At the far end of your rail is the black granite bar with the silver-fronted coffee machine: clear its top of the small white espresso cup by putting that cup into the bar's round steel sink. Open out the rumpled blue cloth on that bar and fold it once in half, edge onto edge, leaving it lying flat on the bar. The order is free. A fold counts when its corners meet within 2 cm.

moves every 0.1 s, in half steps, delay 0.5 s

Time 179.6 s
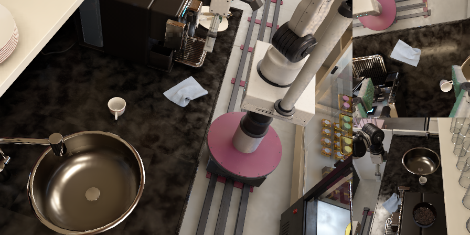C554 R543652433500600500473500404126e651589502

hold
B500503500
B500512500
B500524500
B501537500
B501547500
B501555500
B501561500
B501566501
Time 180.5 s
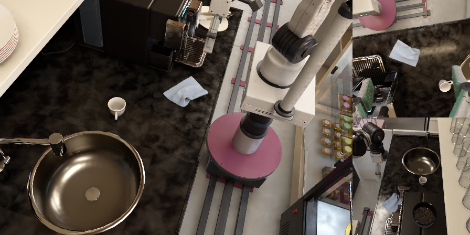C554 R542652429500600500473500404126e650589497

B501567501
B501566500
B501563500
B501558500
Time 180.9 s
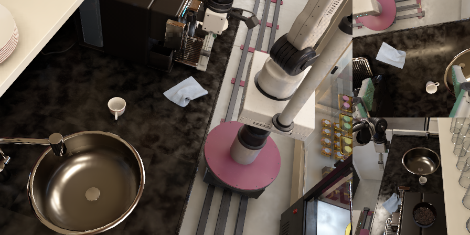C554 R535652407500600500473500404126e644589476

B501550500
B501541500
B500530500
B500518500
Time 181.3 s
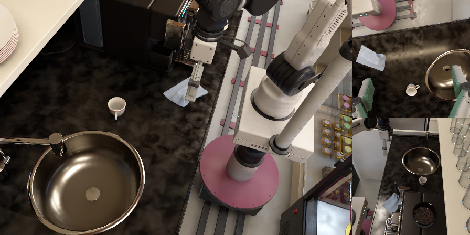C554 R527652380500600500473500404126e635589449

hold
hold
hold
hold
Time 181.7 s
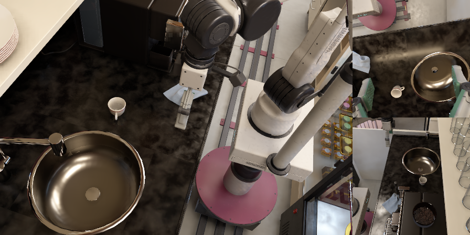C554 R522652362500600500473500404126e630589431

hold
hold
hold
R491510511500508500500
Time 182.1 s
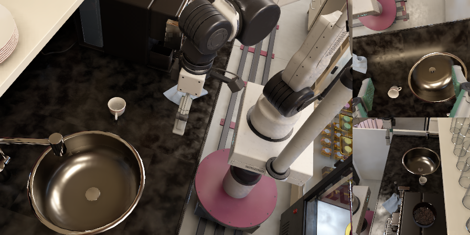C554 R522652361500600500473500404126e630589430

R480522523500516500496
R462542540500530500500
R445558556500542500494
R435572569500552500500
R426580580500558500497
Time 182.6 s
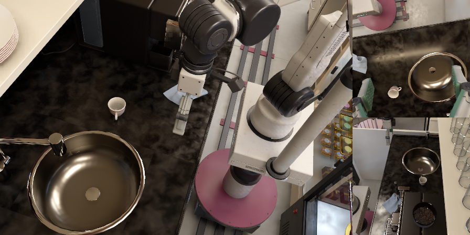C554 R522652361500600500473500404126e630589430

R423586585500560500500
R421586586501562502500
R421588586502564501497
R421588586502564501494
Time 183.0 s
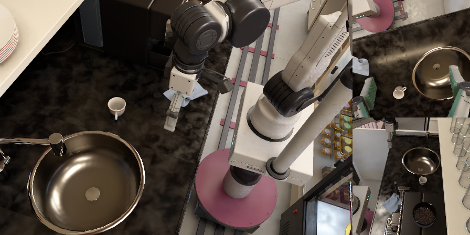C554 R514660369500600500454500411119e627589428

R419588586502564499500
R419588586500564500500
R419588586500564500500
R421588586502564501495
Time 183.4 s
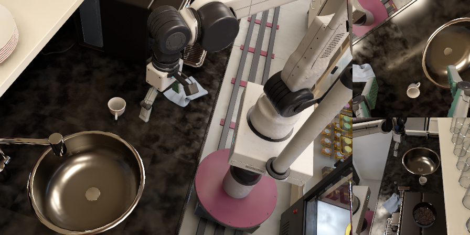C554 R503672380500600499431500428114e620589424

R423590585502562501500
R426594580502558501500
R433596572501542502500
R442596559
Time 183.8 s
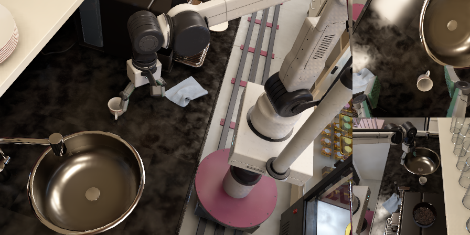C554 R491685393501600499410500456110e608590422

R456582542
R469564530
R482540518
hold
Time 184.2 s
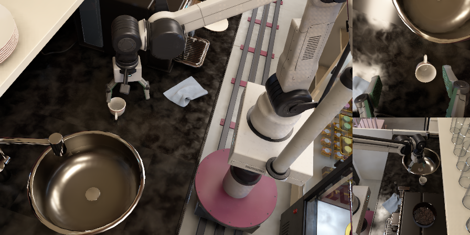C554 R479700406500600500401500488105e593593421

hold
hold
hold
R500514500500500500497
